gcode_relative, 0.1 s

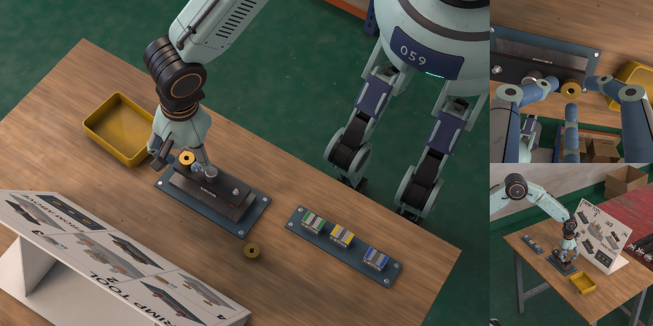R 506 -249 89, 0 0 -100, -31 -95 0, 38, tips 0 -27 147, 24 14 147, -23 13 146. Base. Camera 996 180 1191, -42 -26 -87, -54 84 1

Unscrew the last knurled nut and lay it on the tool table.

G91 G1 X0.0 Y-0.2 Z-1.0 A0.0 B0.0 C-11.8 S37.9
